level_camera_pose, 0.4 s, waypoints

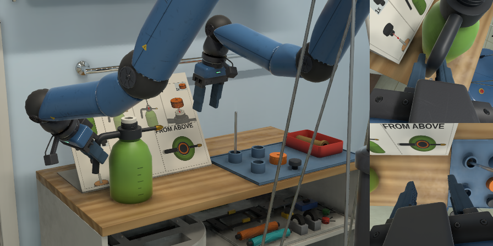R 58 389 1641, -15 98 15, 73 1 68, 56. L -221 465 1414, 45 71 54, 75 3 -66, 21. Base. Camera 594, 0 26 97, 100 1 0
R514597660485598515573501568056 L445616604545571554575503434021 B500500500

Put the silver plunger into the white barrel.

R538603681489598518586500550056 L445616604545571554575503434000
